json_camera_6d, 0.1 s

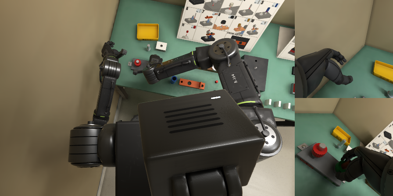R 26 -174 984, 0 14 99, 19 -97 14, 37, tips 13 15 104, 20 64 105, 5 65 105, -8 33 55, -18 33 50. L -149 -241 904, 37 -32 87, 77 63 -9, 44, tips 13 -11 104, 20 -68 105, 5 -67 105, -8 -34 55, -18 -33 51. Base. Camera 1004, 0 -15 -99
{"right": {"position": [0.026, -0.174, 0.984], "rotation": [-0.982, -0.188, 0.024, 0.190, -0.972, 0.140], "gripper": 0.037, "thumb": [0.013, 0.015, 0.104], "index": [0.020, 0.064, 0.105], "middle": [0.005, 0.065, 0.105], "ring": [-0.008, 0.033, 0.055], "little": [-0.018, 0.033, 0.050]}, "left": {"position": [-0.149, -0.241, 0.904], "rotation": [0.523, -0.704, -0.480, 0.769, 0.633, -0.092], "gripper": 0.044, "thumb": [0.013, -0.011, 0.104], "index": [0.020, -0.068, 0.105], "middle": [0.005, -0.067, 0.105], "ring": [-0.008, -0.034, 0.055], "little": [-0.018, -0.033, 0.051]}, "base": [0.000, 0.000, 0.000]}

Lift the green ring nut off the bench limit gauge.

{"right": {"position": [0.025, -0.175, 0.984], "rotation": [-0.983, -0.183, 0.024, 0.185, -0.973, 0.141], "gripper": 0.036, "thumb": [0.013, 0.016, 0.104], "index": [0.020, 0.062, 0.105], "middle": [0.005, 0.063, 0.105], "ring": [-0.008, 0.033, 0.055], "little": [-0.017, 0.033, 0.050]}, "left": {"position": [-0.149, -0.241, 0.904], "rotation": [0.523, -0.704, -0.480, 0.769, 0.633, -0.091], "gripper": 0.044, "thumb": [0.013, -0.011, 0.104], "index": [0.020, -0.068, 0.105], "middle": [0.005, -0.068, 0.105], "ring": [-0.008, -0.034, 0.055], "little": [-0.018, -0.033, 0.051]}, "base": [0.000, 0.000, 0.000]}
